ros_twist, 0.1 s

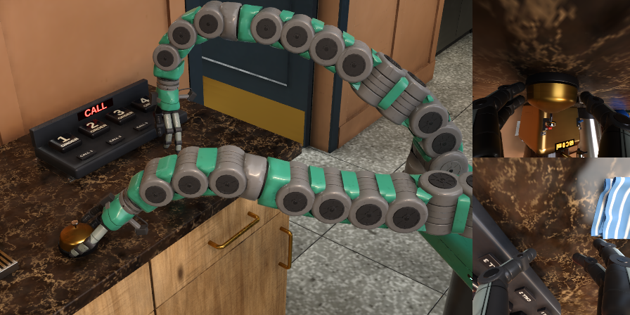R 726 -520 53, 15 2 -99, -17 99 0, 72, tips 0 -32 146, 12 72 147, -12 41 146. L 986 -188 27, 71 -30 -64, 40 92 0, 86, tips 0 54 146, 12 -48 146, -12 -49 146. Camera 991 962 907, -26 -81 -53, -95 31 -1

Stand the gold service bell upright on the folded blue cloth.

right_twist: {linear: {x: 0.000, y: 0.000, z: 0.000}, angular: {x: 0.00, y: 0.00, z: 0.00}}
right_gripper: {position: 0.071}
right_thumb: {thumb_x: 0.000, thumb_y: 0.000, thumb_z: 0.000}
right_index: {index_x: 0.000, index_y: 0.000, index_z: 0.000}
right_middle: {middle_x: 0.000, middle_y: 0.000, middle_z: 0.000}
left_twist: {linear: {x: 0.000, y: 0.000, z: 0.000}, angular: {x: 0.00, y: 0.00, z: 0.00}}
left_gripper: {position: 0.079}
left_thumb: {thumb_x: 0.000, thumb_y: -0.017, thumb_z: 0.000}
left_index: {index_x: 0.000, index_y: -0.036, index_z: 0.000}
left_middle: {middle_x: 0.000, middle_y: 0.015, middle_z: 0.000}
